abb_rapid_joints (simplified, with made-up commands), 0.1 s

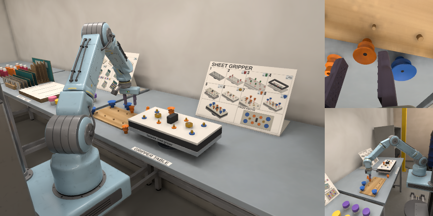R joints -35 46 -2 84 -13 58 -9, 555 328 923, 0 0 -100, -43 90 0, 42. Torso joints 530. Base. Camera -243 -644 1370, 69 62 -37, 66 -75 -4
MoveAbsJ [-35.0,46.4,-2.3,83.6,-13.5,58.3,-9.1], v10, fine, tool0;
g_MoveTo 42.3;
Set_torso [530.3];
Set_base [0.0,0.0,0.0];

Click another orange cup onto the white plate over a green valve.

MoveAbsJ [-34.9,46.6,-2.3,83.5,-13.4,58.0,-9.1], v10, fine, tool0;
